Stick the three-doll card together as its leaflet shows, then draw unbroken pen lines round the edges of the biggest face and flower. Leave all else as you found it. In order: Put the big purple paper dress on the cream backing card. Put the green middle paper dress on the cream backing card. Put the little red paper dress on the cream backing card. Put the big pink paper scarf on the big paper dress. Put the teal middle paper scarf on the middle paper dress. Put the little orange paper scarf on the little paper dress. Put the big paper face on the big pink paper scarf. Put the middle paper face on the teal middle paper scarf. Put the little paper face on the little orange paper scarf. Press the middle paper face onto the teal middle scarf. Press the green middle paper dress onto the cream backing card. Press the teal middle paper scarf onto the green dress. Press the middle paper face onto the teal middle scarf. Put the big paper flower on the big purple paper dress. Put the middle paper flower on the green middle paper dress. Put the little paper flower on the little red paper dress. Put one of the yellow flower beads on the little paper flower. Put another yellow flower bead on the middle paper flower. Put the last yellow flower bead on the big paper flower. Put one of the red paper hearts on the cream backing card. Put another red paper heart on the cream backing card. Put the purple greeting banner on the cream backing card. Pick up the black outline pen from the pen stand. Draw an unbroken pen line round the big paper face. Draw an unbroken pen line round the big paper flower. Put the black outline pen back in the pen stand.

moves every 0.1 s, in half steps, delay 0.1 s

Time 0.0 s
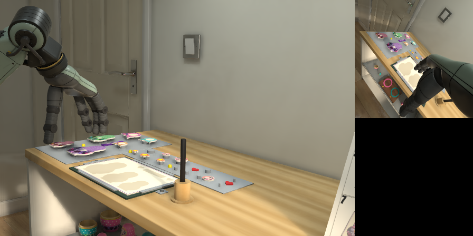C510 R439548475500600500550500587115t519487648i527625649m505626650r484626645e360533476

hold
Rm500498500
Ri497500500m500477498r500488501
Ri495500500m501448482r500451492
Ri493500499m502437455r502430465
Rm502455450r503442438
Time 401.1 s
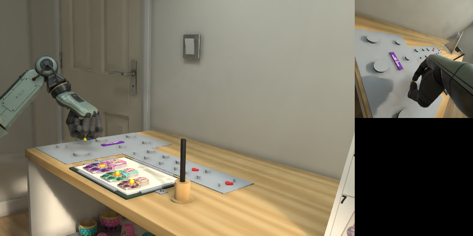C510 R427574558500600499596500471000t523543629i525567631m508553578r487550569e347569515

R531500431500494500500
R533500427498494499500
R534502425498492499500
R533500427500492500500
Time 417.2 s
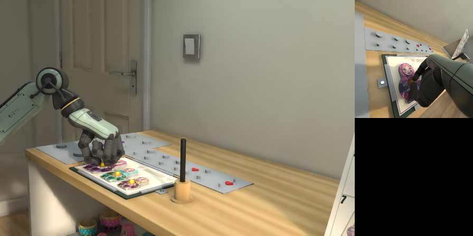C510 R450578506500600499599500488000t522544629i524568631m508553581r487550572e350571496

R502500501i500499500r500499502
R502498501m500500502
Rr500500501
Rr500500501
Ri500498499
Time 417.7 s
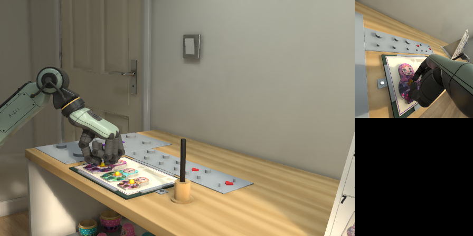C510 R450578507500600499599500488000t522544629i524568631m508553583r487549574e350571496

Rm500500501
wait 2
Rt501504498i501497498m500500499
R497502501i501496498m500500497r500501498
Rm500500496r500501497
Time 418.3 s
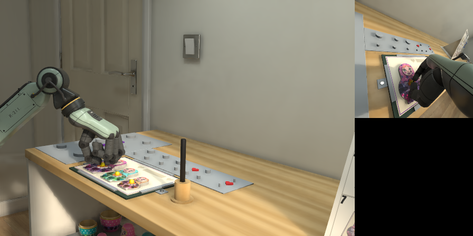C510 R450578507500600499599500488000t522544629i525568631m508553584r487549574e350571496

R500502500r500501497
R500504500m500501497r500501497
hold
R501506498
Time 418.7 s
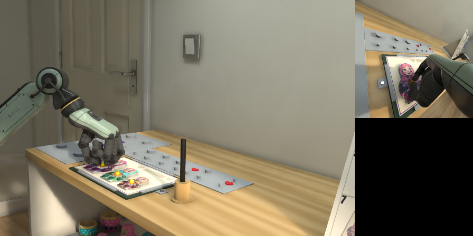C510 R450578507500600499599499488000t522544629i525568631m508554579r487551570e350571496

hold
R500506500
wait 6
Ri500498500
R500504500t500504498m500499501
Rm500499502r500499501
R500502500t500503499m500499502r500499502
Ri500499500m500500502r500499503
Rm500500502
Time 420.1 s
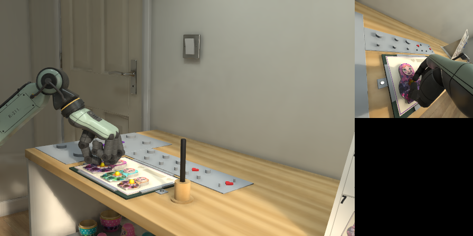C510 R450578507500600499599500488000t522543629i525568631m508553580r487550571e350571496

Rm500500502r500499502
Rm500500502
Rr500500501
Rm500500501r500500501
Rt500502499
Rt500501500i500499500
Rt500499500i500501500r500500499
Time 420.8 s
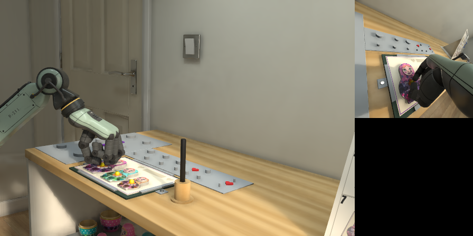C510 R450578507500600499599500488000t522543629i524568631m508552583r487549574e350571496

hold
Rt500498500i500502500
Rm500500499
hold
Ri499501500m500500501r500500501
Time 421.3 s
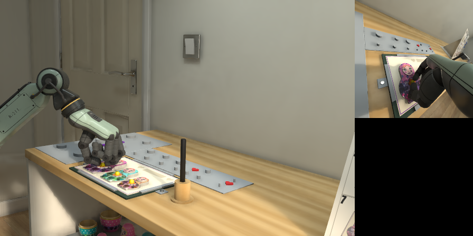C510 R450579506500600499599500488001t522541629i524570631m509552584r487549574e350571496

Ri500501500
Ri500501500r500500502
Rt500501500m500500503r500499503
Rm499500504r500499504
Rm499500504
Rr500500502
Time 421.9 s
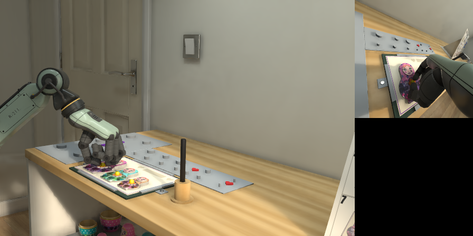C510 R450579506500600499599500488000t522542629i524571631m508552588r487548578e350571496

hold
R500498500
hold
R500498500m500500501
hold
Rr500500501
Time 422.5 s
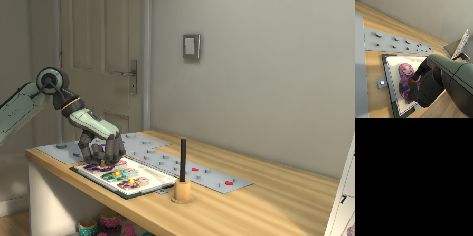C510 R450578506500600499599500488000t522542629i524571631m508552589r487548580e350571496

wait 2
Rt500503500i500496500
Rt500505500i500495500
Ri501495500
Rt500500499i500499499
Rm500500499r500500499
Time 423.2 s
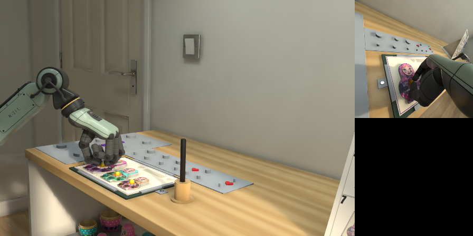C510 R450578506500600499599500488000t522544630i525568632m508552589r487548580e350571496

Rr500500498
R499500502
Rm500500499
hold
hold
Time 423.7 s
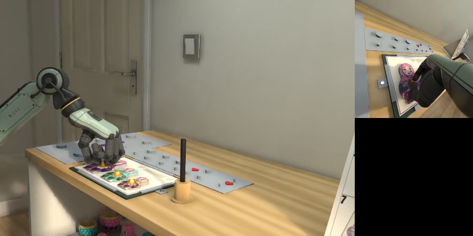C510 R450578507500600499599500488000t522543628i524568631m508552588r487548578e350571496

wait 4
R500498500
hold
hold
R498498499
hold
R500500500
hold
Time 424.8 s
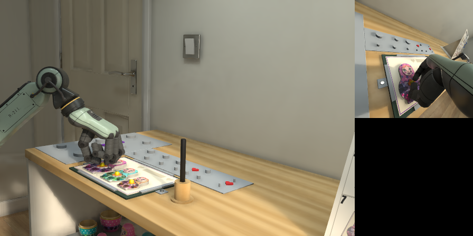C510 R450578507500600499599500488000t522543628i525568630m508552588r487548578e350571496

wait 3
Rt500499500i500501500
hold
Rt500498500i500502500
Rt500495500i499506500m500500501r500500501
Rt500495500i499507500
Ri499505500m500500502r500500501
Rr500500501
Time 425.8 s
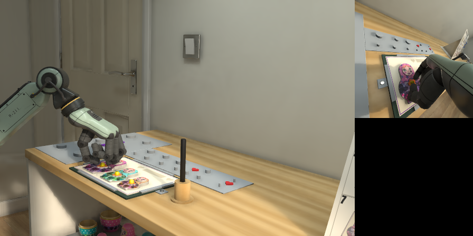C510 R450578507500600499599500488006t522538628i524575630m508552589r487548579e350571496

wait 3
R500498500
R500496500
R500494500
R500494500
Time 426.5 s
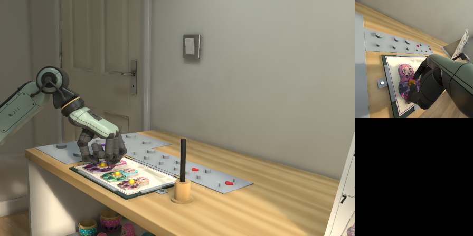C510 R450578507500600499599500488007t522537628i524576630m508552590r487548580e351571496

R498492499
R498490499
R500488500
R500484500
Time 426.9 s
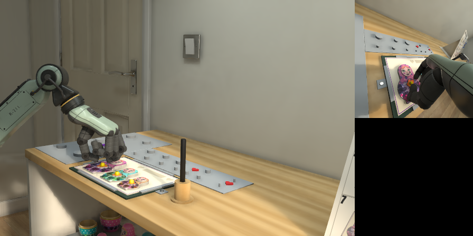C510 R450576506500600499599500488007t522537628i524576630m508552590r487548580e352571496

R510484498
R528486493
R548490488500498500500
R566494483500496500500
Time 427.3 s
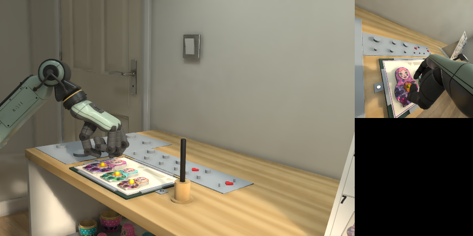C510 R454572506500600499599500488007t522537628i524576630m508552590r487548580e358569496

R578498477500496500500
R585500476501496498500
R589500476
R591498477499496497500
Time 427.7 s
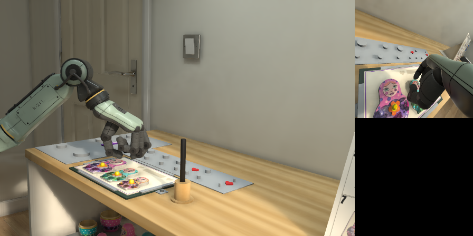C510 R472572501500600500600500492007t522537628i524576630m508552590r487548580e372562495

R592498476
R592500476500496496500
R590500475500496496500
R586500473500496496500
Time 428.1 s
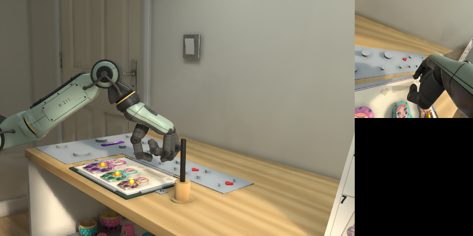C510 R492572495500600499600500495007t522537628i524576630m508552590r487548580e387553492

R586500475
R587500476500498496500
R584498478500496496500
R576498481
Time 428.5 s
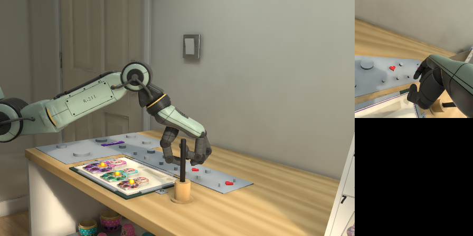C510 R511572490500600499600500497007t522537628i524576630m508552590r487548580e401539489

R570498485500498496500
R562498488500496496500
R553500488
R548502488
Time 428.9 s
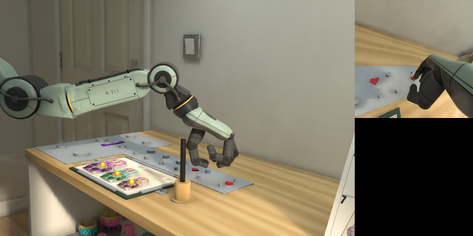C510 R526572486501600500600499500007t522537628i524576630m508552590r487548580e411524487

R540510491499500497500
R530522492499498497500
R516528494
R505522498
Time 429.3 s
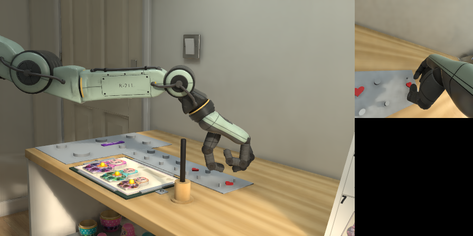C510 R534575484501600499600499501007t522537628i524576630m508552590r487548580e418511485

R502514501
hold
hold
hold
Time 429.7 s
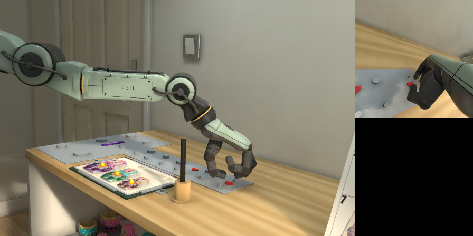C510 R534578484502600499600498501007t522537628i524576630m508552590r487548580e418510485

R500502500
hold
R499504497
R499508497
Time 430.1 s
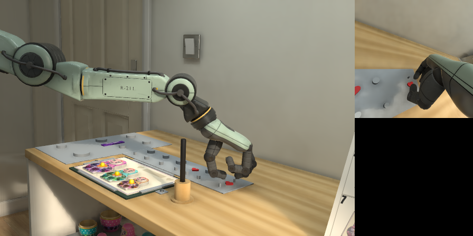C510 R534578484502600499600498501007t522537628i524576630m508552590r487548580e418510485

R499510497
R501508498
R500506500
R500504500
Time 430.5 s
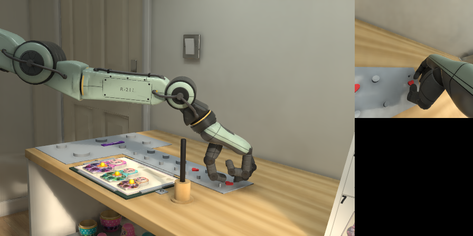C510 R534580484502600499600498501007t522537628i524576630m508552590r487548580e419508485

R500506500
R500502500
hold
hold
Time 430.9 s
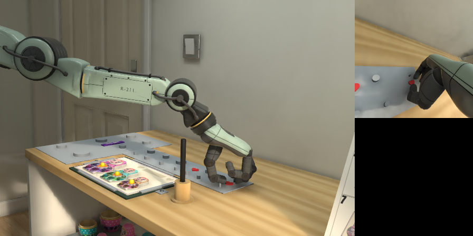C510 R534581483502600499600498501007t522537628i524576630m508552590r487548580e419507485

R499502502
R499504502
hold
hold
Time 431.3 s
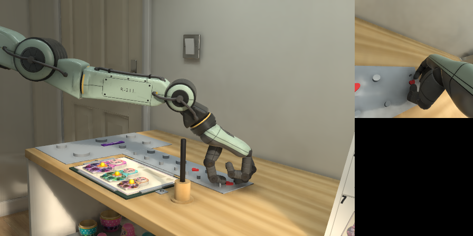C510 R534582484502600499600498501007t522537628i524576630m508552590r487548580e419507485

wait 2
Rt500502500i500498500
Rt501506500i501495500
Rt501505500
Rt500503500i500495500
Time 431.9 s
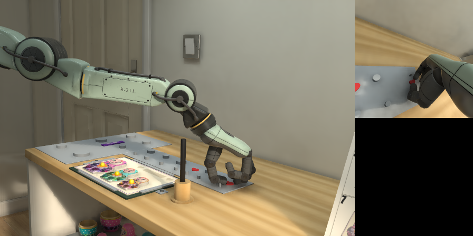C510 R534582484502600499600498501002t522541629i524573631m508552590r487548580e419507485

Rt500499499i500499499
Rt500501498i500497498m500500497r500501498
Rt501502498i501497498m500499496r500500496
Ri501496498
Rm500500496r500500497
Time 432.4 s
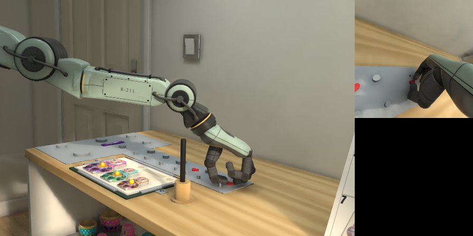C510 R534582484502600499600498501002t522540628i524572631m508552586r487549577e419507485

Rt500503499m500500496r500500497
Rm500500496r500500497
Rm500500496r500500497
Rr500501497
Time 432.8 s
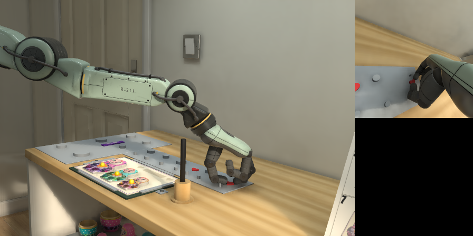C510 R534582484502600499600498501002t522540628i524572631m508552582r487548573e419507485

R500498500m500501498
Rm500501498r500501498
hold
R500496500i500498500m500501499r500501499
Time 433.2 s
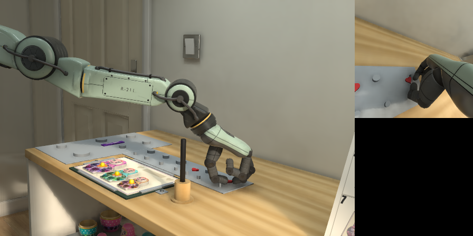C510 R534582484502600499600498501000t522543627i525569629m508553578r487550570e420506485

Rt500501500
Rt500500502i500500502m500499512r500498510
R498498499t500503502i500497502m500499512
Rt500504501r500499508
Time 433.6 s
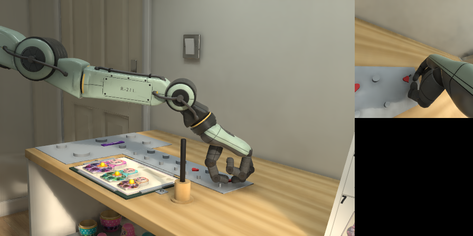C510 R534581484502600499600498501000t523543628i525568630m508552585r487548575e419508485

Rt500505500i501495500
R500498500t500505500
Rt500501499i500498499
Rt500503498i500496498m500500497r500500497
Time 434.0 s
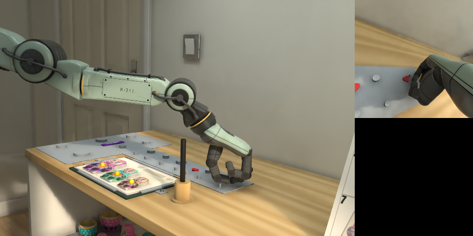C510 R534581483502600499600498501000t522548629i525564631m508552590r487548580e419508485

Rt500503498i500495498m500499496r500500496
Ri501496498m500500496
Rm500500496r500500496
Rm500500496
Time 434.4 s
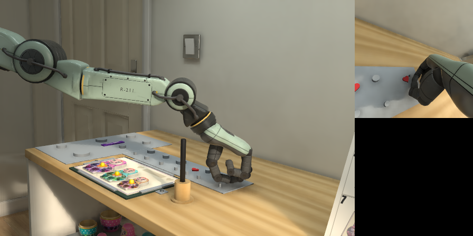C510 R534581483502600499600498501000t522548628i525563631m508552585r487548576e419508485

Rm500500496r500500497
R499500502m500500496r500501497
R498500504m500500497r500501497
R497502505m500501497r500501498
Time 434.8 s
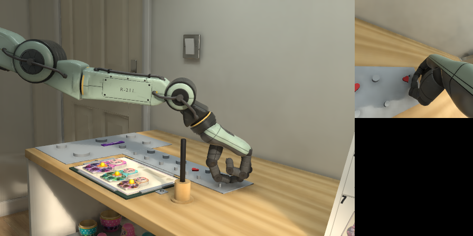C510 R534581484502600499600498501000t522548628i526563631m508552580r487549571e419509485

R497502505r500501498
R495502506m500501499r500501499
R495502506
R495502506
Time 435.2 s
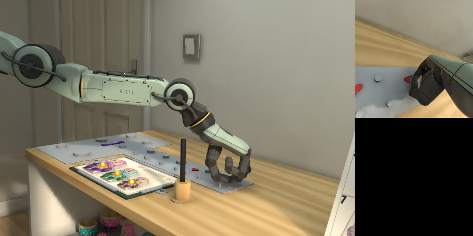C510 R533582485502600499600498501000t522548628i526563631m508553578r487550569e417513486

R497498505
R497502507
R497502507
R496502509
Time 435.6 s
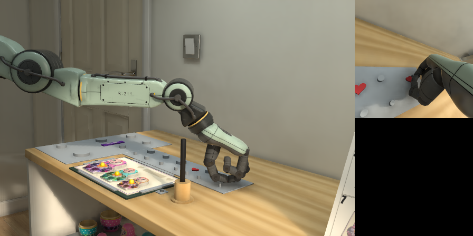C510 R533581486503600499600497501000t522548628i525563631m508553578r487550569e416515486

R497502512
R497504512
R497506512
R495506511
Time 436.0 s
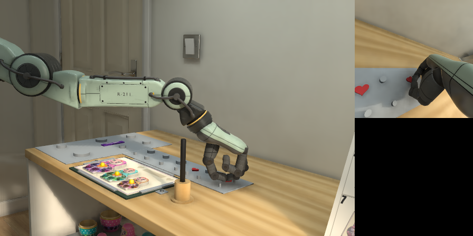C510 R532581487503600499600497501000t522548628i525563630m508553578r487550569e415517487

R496508509
R497506507
hold
hold
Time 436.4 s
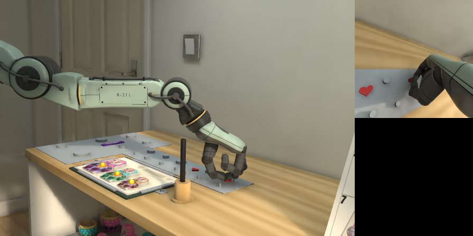C510 R532581489503600499600497501000t522548628i526563630m508553578r487550569e415518488

hold
R497504501
hold
R499500497
R501498494
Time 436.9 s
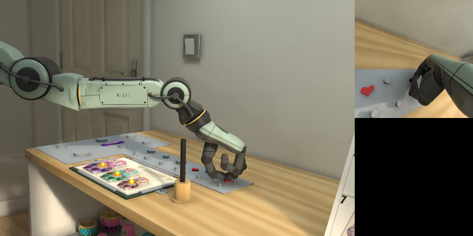C510 R532581489503600499600497501000t522548628i526563630m508553578r487550569e415518488

R503498490
R503498488
R504500487
R503502488
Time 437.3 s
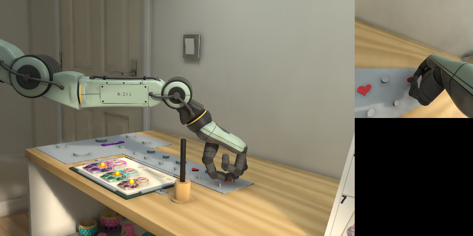C510 R532580487502600499600498501000t522548628i526563631m508553578r487550569e416516487

R502504492
R502506496
hold
R500504500
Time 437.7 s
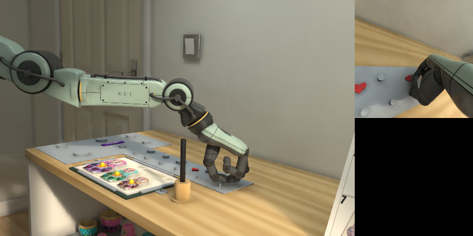C510 R533581485502600499600498501000t522548628i526563631m508553578r487550569e417514486

hold
hold
hold
hold
R498502504
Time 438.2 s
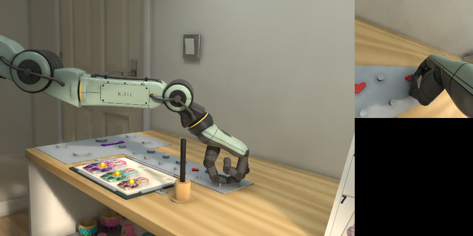C510 R533582485502600499600498501000t522548628i526563631m508553578r487550569e417514486

hold
R497502505
R497502507
R496500509
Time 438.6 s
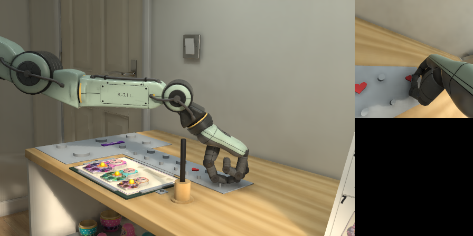C510 R532582486503600499600497501000t522548628i525563631m508553578r487550569e416515486

R495502511
hold
R497504510
hold
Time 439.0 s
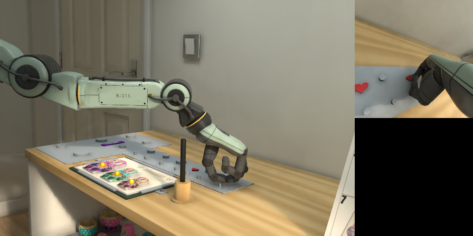C510 R532581486503600500600497500000t522548628i525563630m508553578r487550569e415517487

hold
R498506508
hold
hold
